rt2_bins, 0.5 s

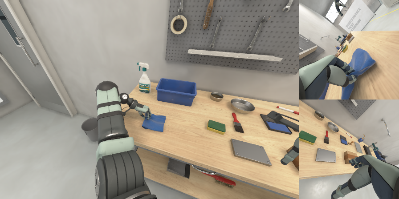R 529 56 267, 0 0 -100, 100 0 0, 81, tips 13 -10 103, 18 89 104, 3 90 105, -11 90 102. L 307 566 28, 27 -20 -94, -75 57 -34, 2, tips 13 -28 105, 18 -42 105, 4 -43 105, -11 -39 102. Camera 91 83 583, 35 72 -60, 90 -43 0

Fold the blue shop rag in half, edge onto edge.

0 128 128 128 128 128 128 0 128 128 128 128 128 128 128 128 128 128 128 128 123 125 127 128 128 121 255 128 128 128 128 128 128 128 128 128 128 128 128
